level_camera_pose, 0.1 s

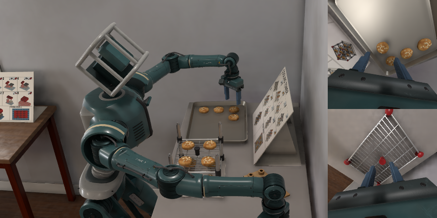R 225 1033 959, 0 100 0, 69 0 73, 40. L 226 1012 1842, 0 100 0, -59 0 81, 68. Base. Camera 1127, -5 49 87, 99 11 0
R556758490500600500569500573040 L557753711500600500441500581068 B500500500

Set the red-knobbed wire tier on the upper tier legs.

R556766489500600500568500573040 L556753711500600500441500581068
